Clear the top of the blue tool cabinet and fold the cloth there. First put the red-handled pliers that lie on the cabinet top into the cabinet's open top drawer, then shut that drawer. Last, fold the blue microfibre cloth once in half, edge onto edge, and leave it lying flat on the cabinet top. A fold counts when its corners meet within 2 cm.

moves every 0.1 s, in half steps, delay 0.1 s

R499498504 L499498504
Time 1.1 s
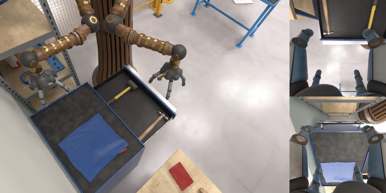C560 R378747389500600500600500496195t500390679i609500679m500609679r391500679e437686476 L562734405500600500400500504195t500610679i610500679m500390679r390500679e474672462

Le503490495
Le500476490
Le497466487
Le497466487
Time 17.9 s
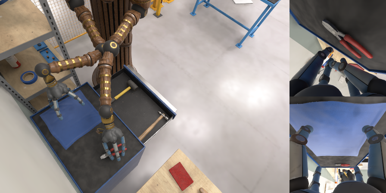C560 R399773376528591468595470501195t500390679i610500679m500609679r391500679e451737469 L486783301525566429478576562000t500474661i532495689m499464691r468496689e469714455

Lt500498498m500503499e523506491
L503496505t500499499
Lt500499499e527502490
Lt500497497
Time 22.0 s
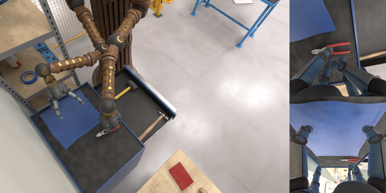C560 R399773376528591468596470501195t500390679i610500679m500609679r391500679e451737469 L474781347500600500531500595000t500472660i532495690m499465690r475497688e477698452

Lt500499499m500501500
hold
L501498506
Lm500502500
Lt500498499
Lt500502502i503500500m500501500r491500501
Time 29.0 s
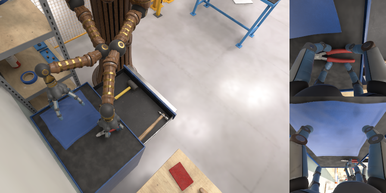C560 R399773376528591468596470501195t500390679i610500679m500609679r391500679e451737469 L472791346500600500518500598070t500548678i543501678m499458678r452499678e479708451

L500432510
L502444509
L503462507i484498494m501516494r516503495
hold
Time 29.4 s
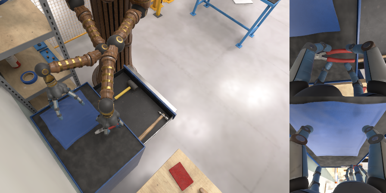C560 R399773376528591468595470501195t500390679i610500679m500609679r391500679e451737469 L472778346500600500518500598070t500548678i543501678m499458678r452499678e477700452

L503494507
hold
hold
hold
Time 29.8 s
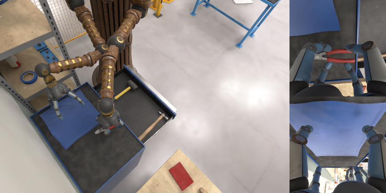C560 R399773376528591468596470501195t500390679i610500679m500609679r391500679e451737469 L472777346500600500518500598070t500548678i543501678m499458678r452499678e478700452

Li484497494m502516494r516503495
Le522510493
L502498511
hold
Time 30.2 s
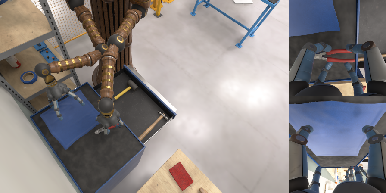C560 R399773376528591468596470501195t500390679i610500679m500609679r391500679e451737469 L472777346500600500518500598070t500548678i543501678m499458678r452500678e478699452

hold
L501496506
L503496507r516504495
L513496517
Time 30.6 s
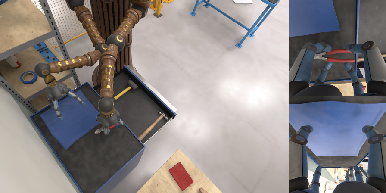C560 R399773376528591468596470501195t500390679i610500679m500609679r391500679e451737469 L472777347500600500518500598070t500548678i543501678m499458678r452500678e477698452

L525496532
L533494542
L546494551e473458520
L556494560e474456523
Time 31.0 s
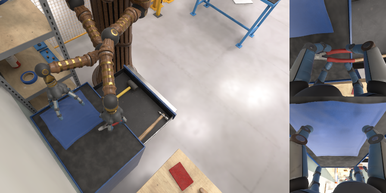C560 R399773376528591468595470501195t500390679i610500679m500609679r391500679e451737469 L478777353499600500518501598070t500548678i543501678m499458678r452500678e469691456

L565494568e466472525
L570494573
L573494576i485496495m503516494r516505495e473486519
L573494576e478490517
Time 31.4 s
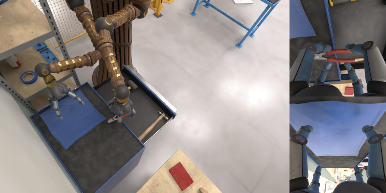C560 R399773376528591468595470501195t500390679i610500679m500609679r391500679e451737469 L493777368499600499518501598070t500548678i543501678m499458678r452500678e460680464

L573496576e485492513
L575496576e484506509
L570506573
L565520568
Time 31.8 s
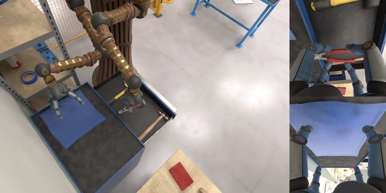C560 R399773376528591468595470501195t500390679i610500679m500609679r391500679e451737469 L509777384499600499518501598070t500548678i543500678m499458678r452500678e454676469

L553540555
L540558542e510528482
L525572526e511538478
L513580513e512548476
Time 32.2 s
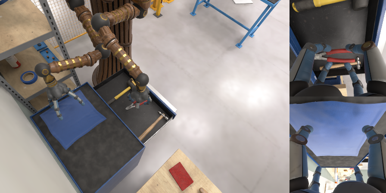C560 R399773376528591468596470501195t500390679i610500679m500609679r391500679e451737469 L520788395499600500518501598070t500548678i543500678m499458678r452500678e454677469

L503582505m504516494r516506495e509554477
L499582504e507560479
L499572504e508554481
L499558504e510544484
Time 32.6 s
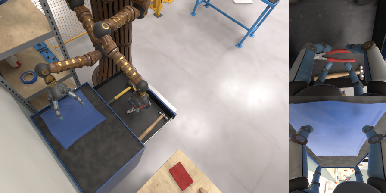C560 R399773376528591468596470501195t500390679i610500679m500609679r391500679e451737469 L521807396500600500518500598070t500548678i543500678m499458678r452500678e456688464

L499544504e509534488
L500532502
L500528502
L500526502
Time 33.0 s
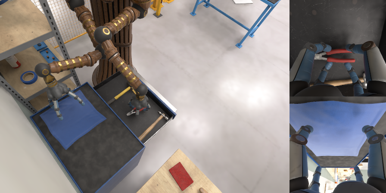C560 R400773376528591468596470501195t500390679i610500679m500609679r391500679e451737469 L521817396500600500518500598070t500548678i543500678m499458678r452500678e457695462

L500518502
L500504502
hold
Lm505516494
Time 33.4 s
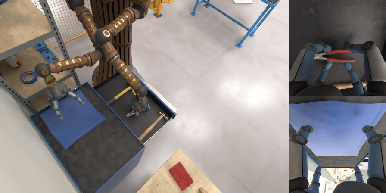C560 R399773376528591468596470501195t500390679i610500679m500609679r391500679e451737469 L521820396500600500518500598070t500548678i543500678m499458678r452500678e457698462

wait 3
L500496498
L499496496
hold
hold
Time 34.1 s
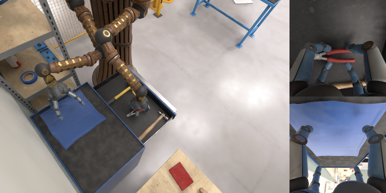C560 R399773376528591468596470501195t500390679i610500679m500609679r391500679e451737469 L521820395500600500518500598070t500548678i543501678m499458678r452500678e457698462

hold
Rt500506500i494500500m500495500r505500500 L500498502t500494498i492498497m503508497r508503497
Rt500512500i489500500m500489500r511500500 Lt500501500i499500500m500501500r501500500
Rt500512500i489500500m500489500r511500500 Li501500500m500499500r499500500
Rt500509500i489500500m500489500r511500500 Lt500501500i502499500m500498500r499500500
Rt500506500i489500500m500489500r511500500 Lt500501500i502499500m501498500r498501500
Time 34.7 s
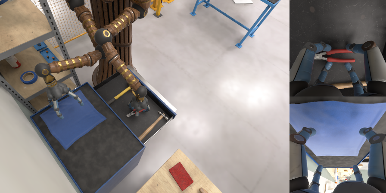C560 R399773376528591468596470501178t500402679i599500679m500599679r401500679e451737469 L520820395500600500518500598073t500550678i544501678m499457678r451500678e457698461

Rt500504500i489500500m500489500r511500500 Lt500502500i503499500m501497500r498501500
Rt500505500i489500500m500489500r511500500 Lt500507500i511499500m501489500r493501500
Rt500507500i489500500m500489500r511500500
Rt500508500i489500500m500489500r511500500 Lt500503500
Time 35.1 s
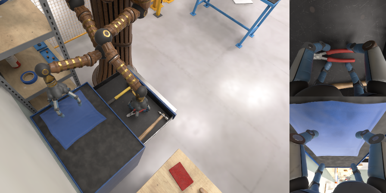C560 R399773376528591468596470501157t500409679i585500679m500585679r415500679e451737469 L520820395500600500518500598081t500553678i549500678m500452678r447500678e457698461

Rt500509500i489500500m500489500r511500500 Li502500501r500500501
Rt500509500i489500500m500489500r511500500 Lm500499501
Rt500509500i488500500m500488500r512500500
Rt500509500i488500500m500488500r512500500
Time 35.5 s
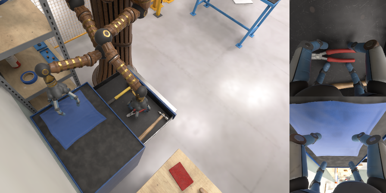C560 R399773376528591468596470501132t500420679i572500679m500572679r428500679e451737469 L520820395500600500518500598092t500556678i556500679m500445678r444500679e457698461

Rt500508500i488500500m500488500r512500500
Rt500511500i488500500m500488500r512500500
Rt500512500i487500500m500487500r513500500 Lr500499500
Rt500512500i487500500m500487500r513500500
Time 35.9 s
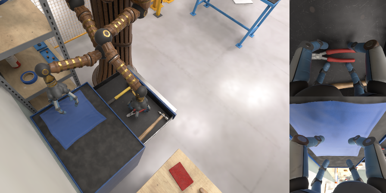C560 R399773376528591468596470501105t500432679i557500679m500557679r443500679e451737469 L520820395500600500518500598092t500556678i555500679m500445679r444500679e457698462

Rt500512500i487500500m500487500r513500500
Rt500512500i487500500m500487500r513500500
Rt500512500i493500500m500492500r508500500
Rt500512499i494500499m500493499r507500499
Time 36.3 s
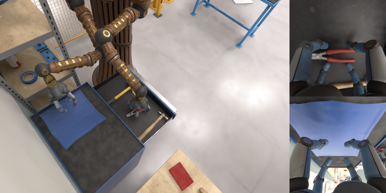C560 R399773376528591468596470501073t500449679i541500679m500541680r459500679e451737469 L520820395500600500518500598092t500556678i555500679m500445679r444500679e457698462

Rt500512499i496500499
Rt500503499i493500498m500493498r507500498
Rt500510496i479500492m500480492r520500492
Rt500503501i500500501m500500501r500500501
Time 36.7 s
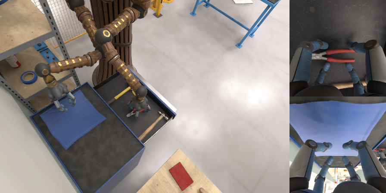C560 R399773376528591468596470501052t500462678i534500678m500534678r466500678e451737469 L520820395500600500518500598092t500556678i555500679m500445679r444500679e457698462

Rt500501502
Rt500499503i510500504m500510504r490500504
Rt500501501m500504501r496500501 Lr500500499
Rt500501500i501500500 L500484502
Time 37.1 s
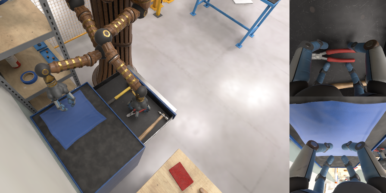C560 R399773376528591468596470501048t500465679i533500679m500532679r468500679e451737469 L520820395500600500518500598092t500556678i555500679m500445679r444500679e457698462

L500456502e502478502
L499428504r500500501e501458506
L501408504e497450512
L507404514500500502500t500496501i494500500m500506500r504500501e499448514
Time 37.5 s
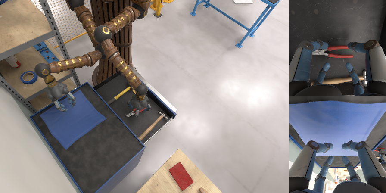C560 R399773376528591468596470501048t500466679i533500679m500534679r466500679e451737469 L521812395500600500518501598092t500556678i555500679m500445679r444500678e456692463

L521414533497498503500t500490501i488500500m500512500r510500500e505442513
L536438557496496507500t500489501i487500500m500513500r513500500e502462511
L548468577494496509500t500487500i487500500m500513500r513500500e503486503
L556490587494494509500t500487500i488500500m500512500r513500500e505506495
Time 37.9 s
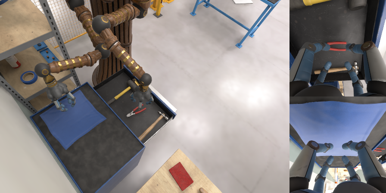C560 R399773376528591468595470501048t500466679i533500679m500534679r466500679e451737469 L525793402497600497516504599073t500547679i545500679m500455679r453500679e455679467

L558496587493494511500t500494498i493500498m500507498r507500498e513514487
L558498589493494511500t500485494i478500491m500522491r521500491e529500482
L558498589493494511500t500497499i497500499m500503499r503500499e534508477
L558498589493494511500t500490497i487500495m500513495r513500495e533522473
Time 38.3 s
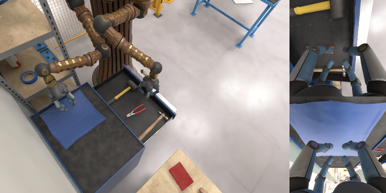C560 R399773376528591468595470501048t500466679i533500679m500534679r466500679e451737469 L537792421489599490512511599043t500533677i530500676m500470676r468500676e458678466

L558498589493494511500t500505503i509500504m500491504r493500504
L558498589493494511500
L558500589494494509500e577494468
L549518581494496509500e577506466
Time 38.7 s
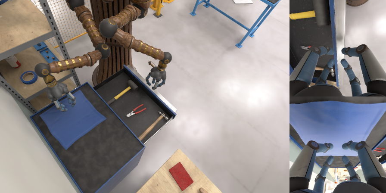C560 R399773376528591468595470501048t500466679i533500679m500534679r466500679e451737469 L550792440482597484506518598042t500532678i530500677m500470677r469500677e469679460

L539546564494496509500e578534462
L524568540e557552468
L503578515e525558479
L483562492500500500500
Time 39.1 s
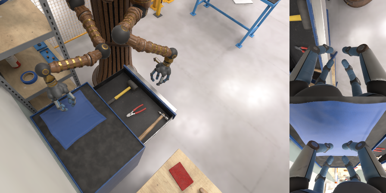C560 R400773376528591468596470501048t500466679i533500679m500534679r466500679e451737469 L559801453477595479502522597048t500534679i534500678m500466679r467500678e485684452

L466532476
L457510464
L448502457
L437504445m504496501e437488523
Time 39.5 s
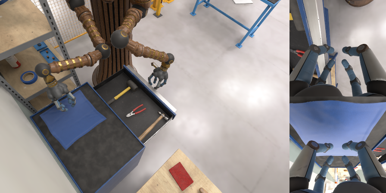C560 R400772376528591468596470501048t500466679i533500679m500534679r466500679e451737469 L553810448476595478502523597045t500534679i531503677m497469677r466500678e479690453

R498502500 L430502439i504496502m504496502e437484527
L426502436m505496502e434492528
L426502436i504496502m505495502e438492529
L426502436e444492528
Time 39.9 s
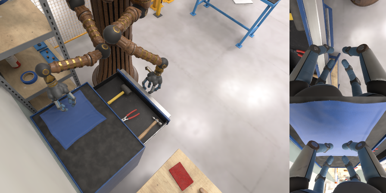C560 R400773376528591468596470501048t500466679i533500679m500534679r466500679e451737469 L541810437476595478502523597046t500534679i532501678m498468678r466500678e470687457

R499496504 L428500439i503496501e449496527
L428500439i503497501m504497501e455498525
L426500438e455502525
R498500502 L426500436e458506523
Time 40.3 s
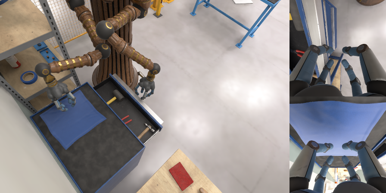C560 R400773376528591468596470501048t500466679i533500679m500534679r466500679e451737469 L526810423476595479501522597048t500534679i534500679m500466679r466500678e460685463

L426500436e465504521
L428500439e471504518
L426498438e474506517
L429498441
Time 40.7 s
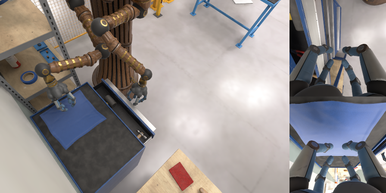C560 R400773376528591468596470501048t500466679i533500679m500534679r466500679e451737469 L511810409477595479501522597049t500534679i534499679m500466679r466500678e452684468

L435498444
L445498455i502499500
L458498466
L467498474m502499500e496506501
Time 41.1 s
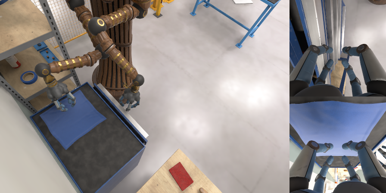C560 R399773376528591468596470501048t500466679i533500679m500534679r466500679e451737469 L498810398477595479501522598049t500534679i534499679m501465679r466500678e448686470

L470498477i502500500
L470498477
L470498477i502500501
L486490491
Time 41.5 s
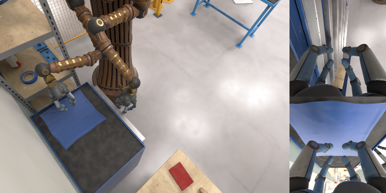C560 R400773376528591468596470501048t500466679i533500679m500534679r466500679e451737469 L491810391477595479501522597048t500534679i534499678m500466679r466500678e446687471

L515474516
L525446524i500501500m500500501
L518416519i499501500m498501500e488476518
R506500518502500502500e511488505 L503400507502500498500e482476525
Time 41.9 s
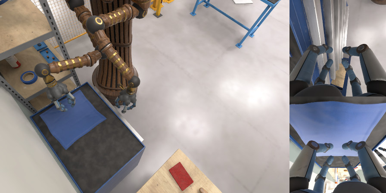C560 R399773376528591468595470501048t500466679i533500679m500534679r466500679e451737469 L492805393477595478502523597050t500534679i535500679m502465679r466500678e446683473

R514506540508500508500e537472517 L485400493505498497500e485474523
R523512563513502513500e557462529 L465418476508496494500e470510522
R531516579519502517500e570454543 L437446459513496489500e466540515
R535518590522502519500e572456551 L420472447516494485500e479548503
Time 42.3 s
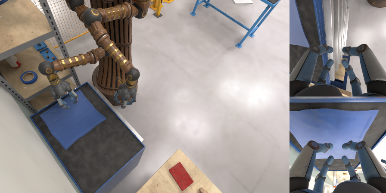C560 R402775384524593473597475499048t500466679i534500679m500534679r466500679e459732473 L489784391480596481501520598049t500534679i534500679m501466679r466500678e440679479

R536520592524502522500e565478556 L413486441516492483500e494544490
R536520592524502522500e559486556 L412494443516492483500e514528476
R535518590522502519500e551496555 L416494444516494485500e530520466
R531516579521500517500e538516548 L433500454511494488500e536524461
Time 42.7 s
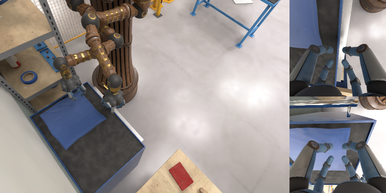C560 R409779404510599488599489494048t500466679i534500679m500534679r466500679e475725487 L471780379493600493497506600049t500534679i534500679m501466679r466500678e437687479

R523512561517500514500e523524534 L455512471506496493500e529520470
R512506538510502509500e510516519 L476514486503498497500e524514477
R504502517505500503500 L491506496500500500500e516506485
hold
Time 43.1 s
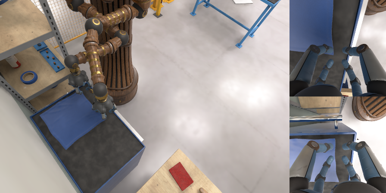C560 R414782417500600498600499493048t500466679i534500679m500534679r466500679e483728496 L461782372501600500494500600049t500534679i534500679m501466679r466500678e443690473

R500498502502500500500
hold
hold
hold
